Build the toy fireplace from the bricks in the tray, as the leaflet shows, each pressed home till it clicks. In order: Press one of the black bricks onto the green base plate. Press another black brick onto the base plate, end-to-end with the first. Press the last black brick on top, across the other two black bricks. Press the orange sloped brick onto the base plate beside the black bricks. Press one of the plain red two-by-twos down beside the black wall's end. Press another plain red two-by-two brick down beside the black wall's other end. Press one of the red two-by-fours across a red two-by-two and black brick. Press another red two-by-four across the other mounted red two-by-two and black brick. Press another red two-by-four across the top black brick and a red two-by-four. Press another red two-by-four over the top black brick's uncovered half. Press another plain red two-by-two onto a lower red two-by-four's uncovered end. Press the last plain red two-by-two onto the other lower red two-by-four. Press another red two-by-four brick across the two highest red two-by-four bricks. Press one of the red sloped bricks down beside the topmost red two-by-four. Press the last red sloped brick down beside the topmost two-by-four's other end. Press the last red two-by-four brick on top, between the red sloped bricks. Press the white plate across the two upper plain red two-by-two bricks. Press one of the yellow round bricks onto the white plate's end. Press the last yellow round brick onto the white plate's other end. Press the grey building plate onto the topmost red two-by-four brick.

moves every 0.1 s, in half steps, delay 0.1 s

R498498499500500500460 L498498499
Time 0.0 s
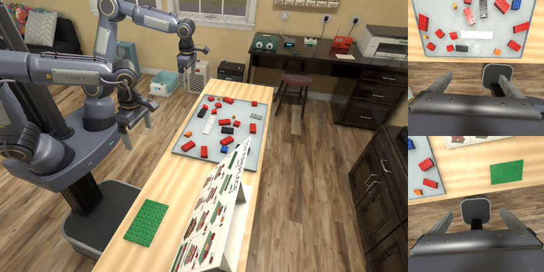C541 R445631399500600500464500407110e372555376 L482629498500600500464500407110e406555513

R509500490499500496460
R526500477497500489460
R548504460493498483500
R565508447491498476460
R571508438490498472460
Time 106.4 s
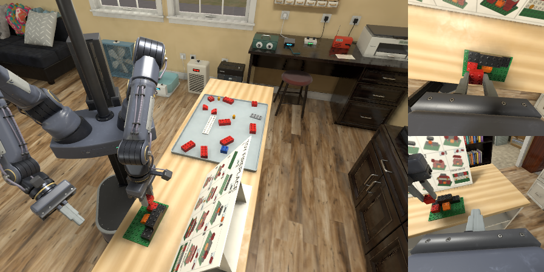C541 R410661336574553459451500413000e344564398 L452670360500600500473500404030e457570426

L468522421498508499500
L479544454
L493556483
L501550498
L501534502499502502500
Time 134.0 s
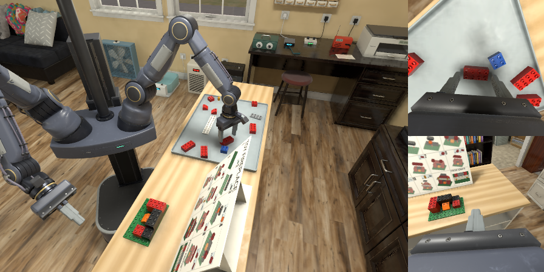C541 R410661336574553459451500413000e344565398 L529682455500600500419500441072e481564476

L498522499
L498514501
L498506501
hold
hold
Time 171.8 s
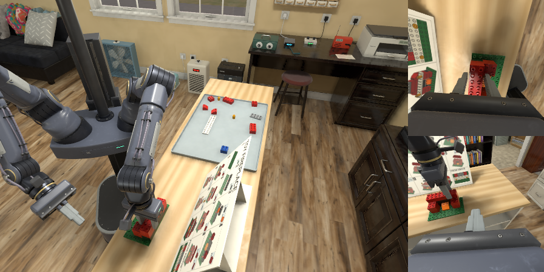C541 R410661336574553459451500413000e344564398 L456677344500600500405500532043e464587416

hold
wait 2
L499474504
L498452512500498500500
L507454540500488500500e514464536
L518470572500476500500
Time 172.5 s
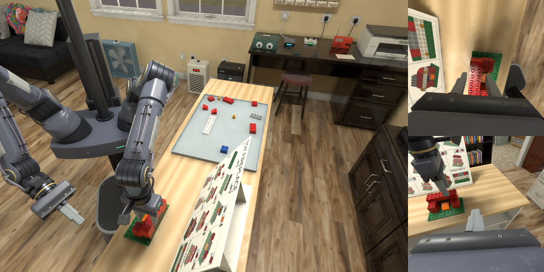C541 R410661336574553459452500413000e344564398 L455671346500600500405500530042e464584418

L524484591500468500500
L522494599500466500500
L522500599500468500500
L523500601502466501500
L523500601502466501500
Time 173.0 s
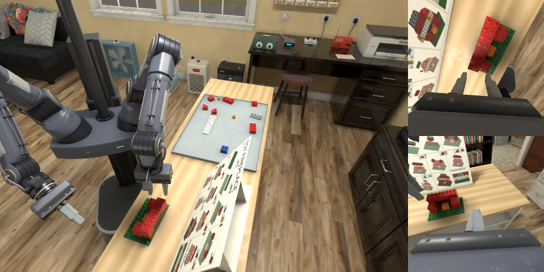C541 R410661336574553459452500413000e344564398 L462668371500600499400500501042e469570436

L524500599502468501500
L522500599500468500500
L521498601500466500500
L521498596500468500500
L522500599502466501500
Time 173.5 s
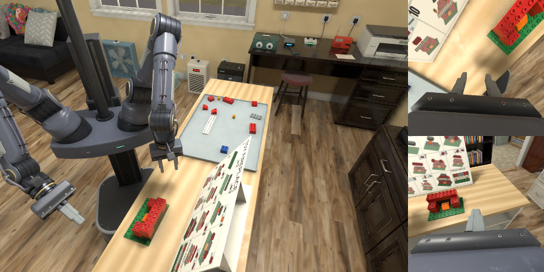C541 R410661336574553459452500413000e344564398 L468669398500600499405500470042e468559456

L522498599502466501500
L521496601500468500500
L519496600500468500500
L521498601502468501500
L524500599502466501500
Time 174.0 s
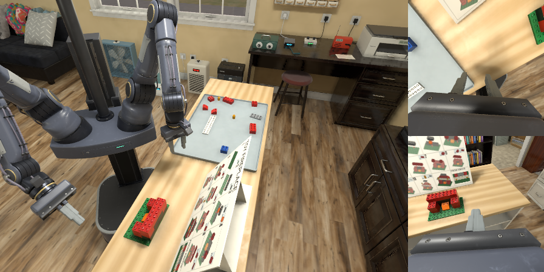C541 R410661336574553459452500413000e344565398 L474668425500600499419500442042e463553476

L528502601500466500500
L530502599500466500500
L530502599502468499500
L530500601502466499500
L530500601500466500500
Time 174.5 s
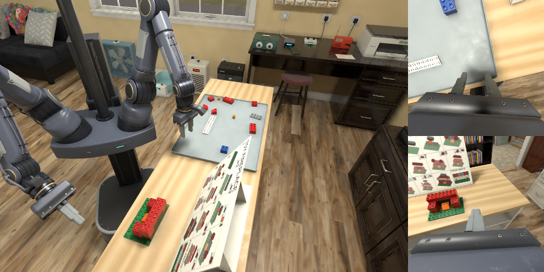C541 R410661336574553459452500413000e344565398 L482669452500600500441500419042e454551491

L528500599500468500500
L530500601502468501500
L530502601502468499500
L526504598502468499500
L528504599502466501500
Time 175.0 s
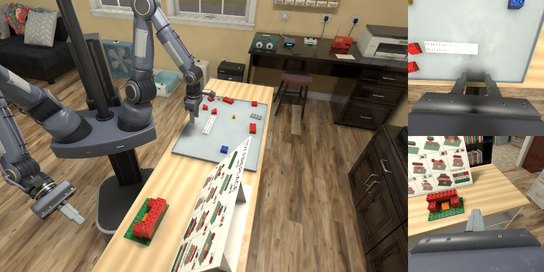C541 R410661336574553459452500413000e344565398 L490670478500600499469499405042e445549497

L528502601500466500500
L528500601501468498500
L528498601502468499500
L529500597502468501500
L529502595500466500500
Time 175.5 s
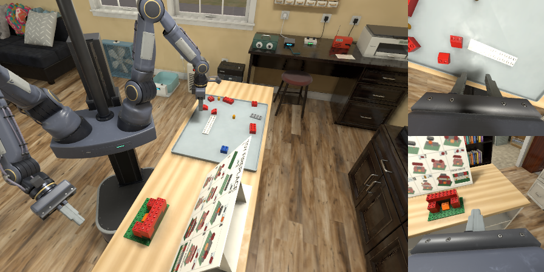C541 R410661336574553459452500413000e344565398 L497670505500600500500500400042e450550492

L528504599501466498500
L526504598502468501500e587538470
L526502598500468500500e587546489
L526502600501466498500
L525502602501466498500
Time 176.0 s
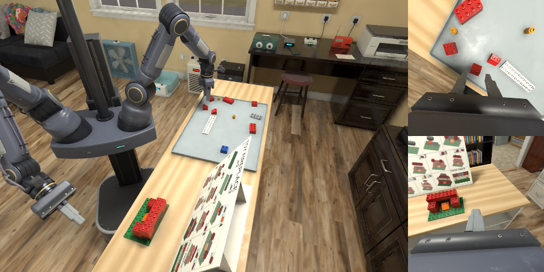C541 R410661336574553459451500413000e344565398 L505671532500600499531499405042e472558483

L523506595500468500500
L518518572500476500500
L514530550501484498500
L505532525502492499500
L500528508
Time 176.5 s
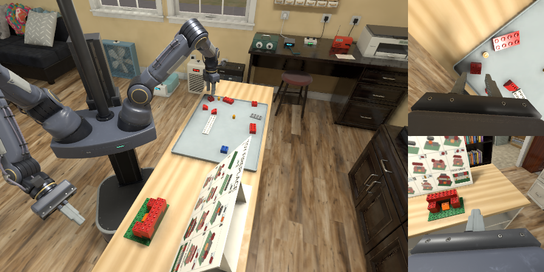C541 R410661336574553459452500413000e344565398 L511676551500600499552500415042e490573490

L498516501
hold
hold
hold
L500506500
L501514498
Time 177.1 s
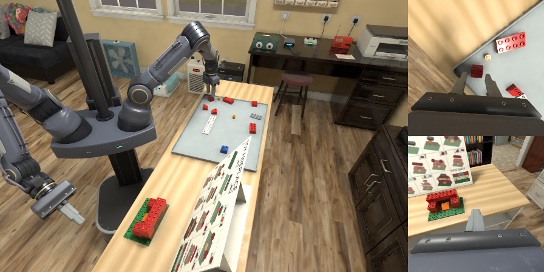C541 R410661336574553459451500413000e344565398 L511679552500600500552500415042e492575491

L501518498
L500520500
L499520502
L499520502
L498516501
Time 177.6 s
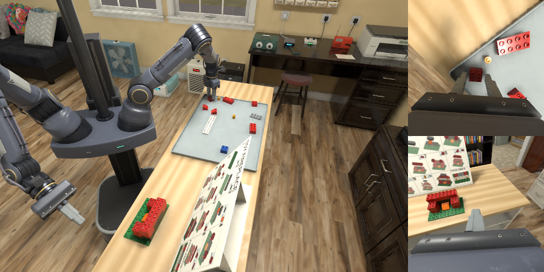C541 R410661336574553459451500413000e344565398 L512684551500600500552500415042e494578492

L498510501
hold
hold
hold
L498498501498500499460
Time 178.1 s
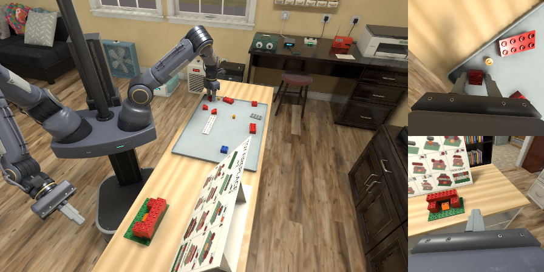C541 R410661336574553459451500413000e344565398 L512687551500600500552500415042e495580492

L498498501498500499460
L498500499500500500460
hold
L498498501
L498498501500500500469
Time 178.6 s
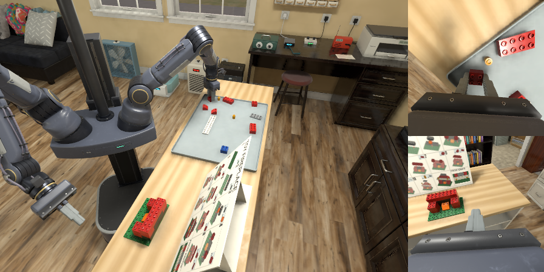C541 R410661336574553459451500413000e344565398 L512687551500600500552500415031e495580492

hold
hold
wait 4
L498476501
L497450497
L493430483500502500500
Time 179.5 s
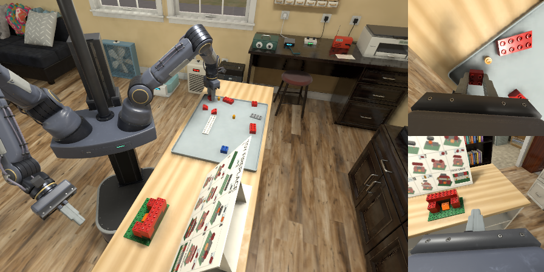C541 R410661336574553459451500413000e344565398 L512684551500600500552500415030e495579492

L486426464500504500500
L478448437498508499500
L470476415498512499500
L467492408500514500500
L467494408499514502500
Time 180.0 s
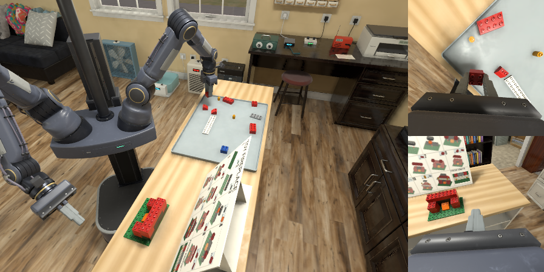C541 R410661336574553459451500413000e344565398 L507671535501600500546500411030e480563484

L467496410499512502500
L463496409500512500500
L463496409500512500500
L466496408498512499500
L466496408498512499500
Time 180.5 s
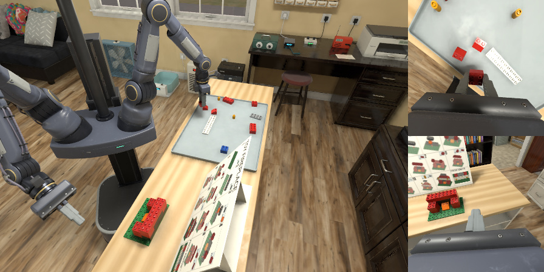C541 R410661336574553459451500413000e344565398 L498670510500600500535500406030e455551489

L464496405499514502500
L465496403499514502500
L466494406500512500500
L469494405498512499500
L469496405498512501500
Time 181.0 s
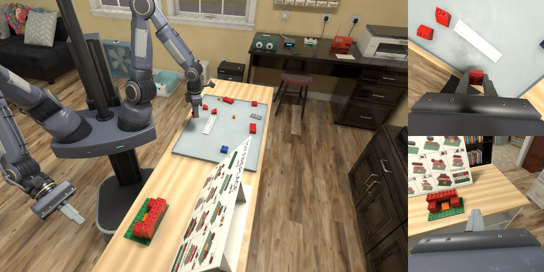C541 R410661336574553459451500413000e344565398 L489669483501600501522501403030e443549498

L468496406499512502500
L466496406500512500500
L466498406498512499500
L467498408498512501500
L466496406498514501500
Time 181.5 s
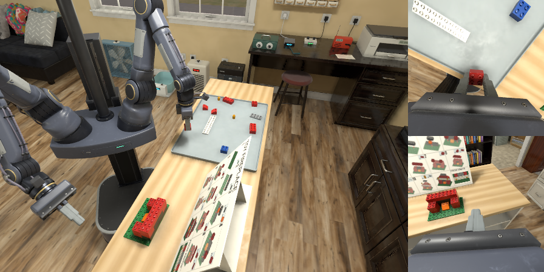C541 R410661336574553459451500413000e344565398 L481669457501600501511501401030e447550496

L467496408498514501500
L467496408498512501500
L466498408499512502500
L468498406500512500500
L469496405498512499500
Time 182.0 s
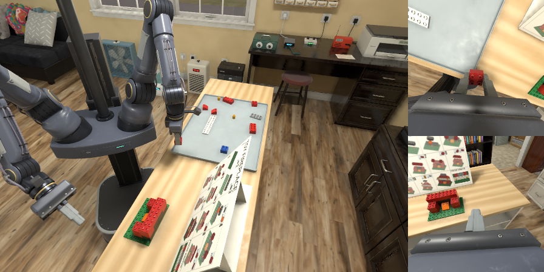C541 R410661336574553459451500413000e344565398 L472668432500600501498501400030e458551485

L469492405498514501500
L471492405499514502500
L473494404500512500500
L473496404498512499500
L473494404498514499500
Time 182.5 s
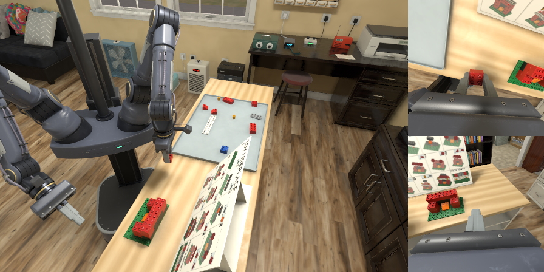C541 R410661336574553459451500413000e344565398 L464667405500600501486501401030e466556466

L473492404498514499500
L472494406500512500500
L472496408500512500500
L470496407498514499500
L471500411498512499500
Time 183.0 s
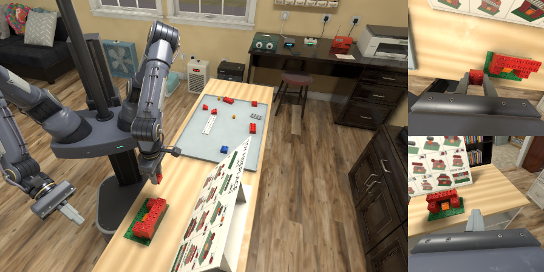C541 R410661336574553459451500413000e344564398 L457666379500600501474501403030e467563445

L480520435498508499500
L489540461498506499500
L496542484
L499532498
L499514502
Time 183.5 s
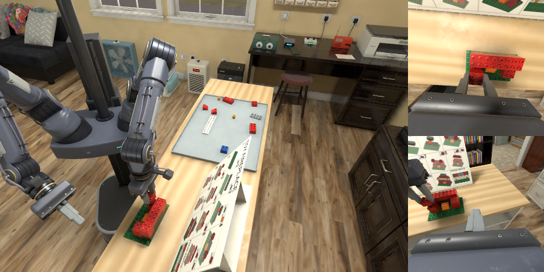C541 R410661336574553459451500413000e344564398 L453673366500600500468500405030e465571431

L499504502
hold
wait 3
L501500504
hold
hold
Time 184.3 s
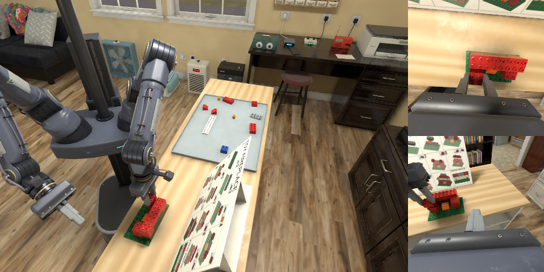C541 R410661336574553459451500413000e344564398 L454675366500600500468500405030e465572430

hold
L502500501
L504504499
L504506499
L502504501
L499502502
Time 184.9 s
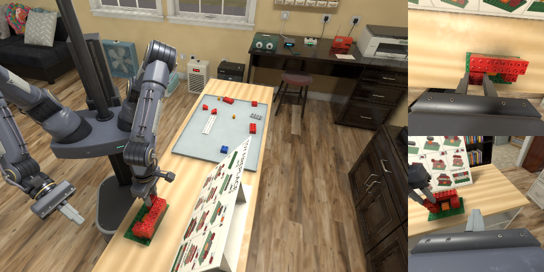C541 R410661336574553459451500413000e344564398 L454676366500600500468500405030e465573430

hold
hold
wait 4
L498502501
L499504502
L499506502
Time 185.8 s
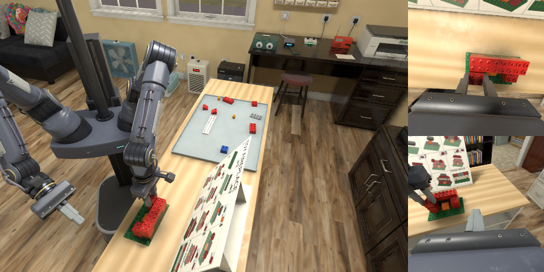C541 R410661336574553459451500413000e344564398 L454676366500600500468500405030e465573429

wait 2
L499500502
L499496502
L502496501
hold
L499500502
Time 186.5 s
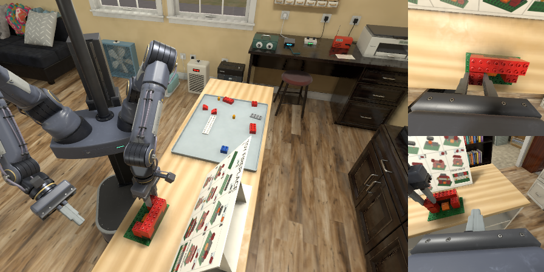C541 R410661336574553459451500413000e344565398 L455676366500600500468500405030e465573429

L499502502
L499504502
L498504501
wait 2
L499500502
L499496502
L499496504
hold
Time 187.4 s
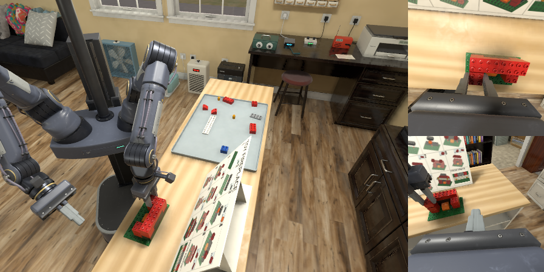C541 R410661336574553459451500413000e344565398 L455676366500600500468500405030e465573429

L499500502
L500502500
L499504502
L499504502
hold
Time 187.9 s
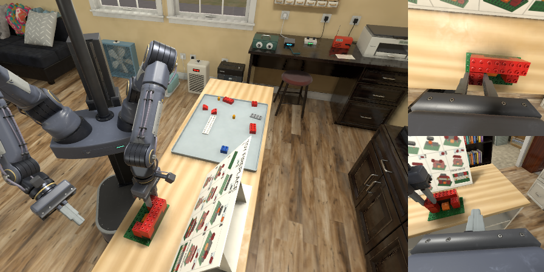C541 R410661336574553459451500413000e344564398 L455677366500600500468500405030e465573429

hold
L499506502
L499508502
L499510502
L499512502
L501512504
L501512504
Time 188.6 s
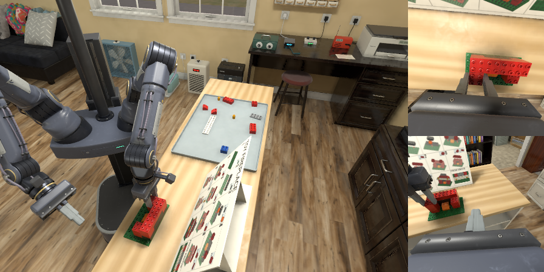C541 R410661336574553459451500413000e344565398 L455678366500600500468500405030e465573429

L501514504
L501518504
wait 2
L501512504
L501508504
L501504504
L499500504
L499496504
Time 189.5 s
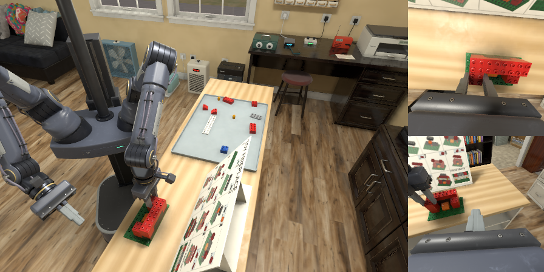C541 R410661336574553459451500413000e344565398 L455678366500600500468500405030e466573429

L499494504
hold
hold
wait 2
L500500500
hold
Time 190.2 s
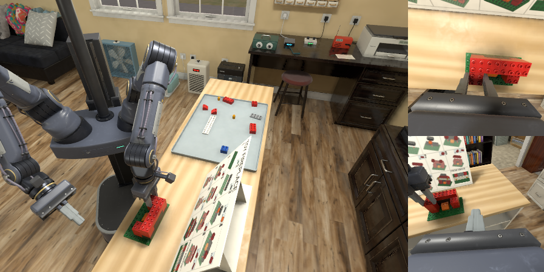C541 R410661336574553459451500413000e344564398 L455677366500600500468500405030e465573429

hold
hold
L499498502500500500514
L499498502500500500510
hold
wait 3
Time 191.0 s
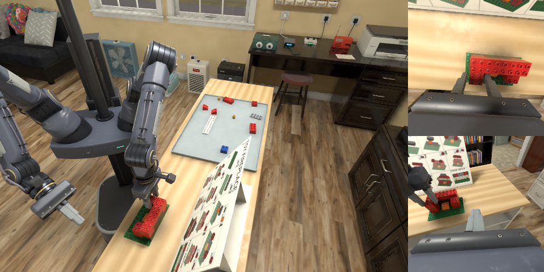C541 R410661336574553459451500413000e344564398 L455677366500600500468500405041e465573429

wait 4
L499476504
L501454509e508486523
L520454531500506500500e517478541
L543470557500514500500
L554484575500516500500
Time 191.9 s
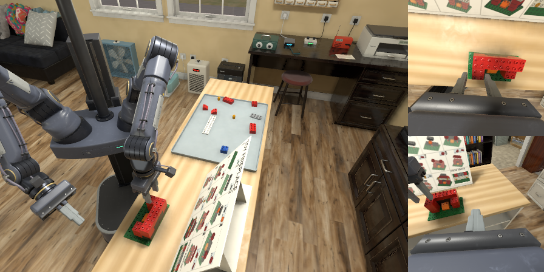C541 R410661336574553459452500413000e344564398 L456670369500600500466500406040e467570434

L558496583500518500500
L558500583500518500500
L556500582502518501500
L553498581502518501500
L554498584500518500500
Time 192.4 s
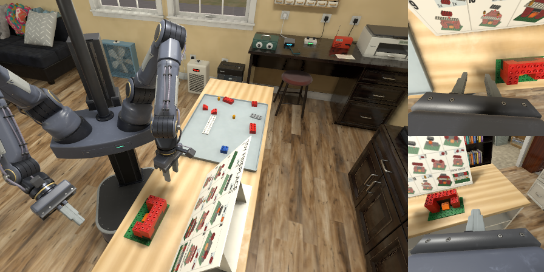C541 R410661336574553459452500413000e344564398 L472669390500600500451500413040e472563453

L554498582500518500500
L556498578500518500500
L559498579501518498500
L559498581501518498500
L557498580502518501500
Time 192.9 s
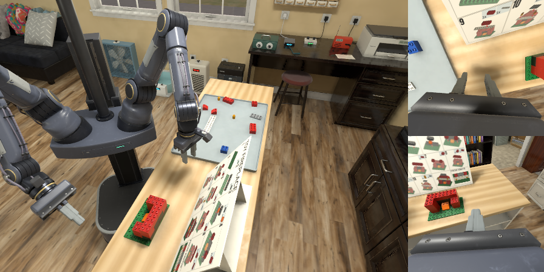C541 R410661336574553459452500413000e344565398 L488669412500600499437500422040e472558469

L556498582502518501500
L556500582500518500500
L556500584500518500500
L556500584501518498500
L556498584501518498500
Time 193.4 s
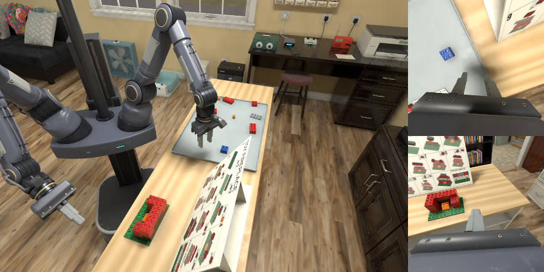C541 R410661336574553459452500413000e344565398 L503669434499600500425499434040e469556479

L554500582500518500500
L555502580500518500500
L554502582501518498500
L552502583501518498500
L552500583500520500500
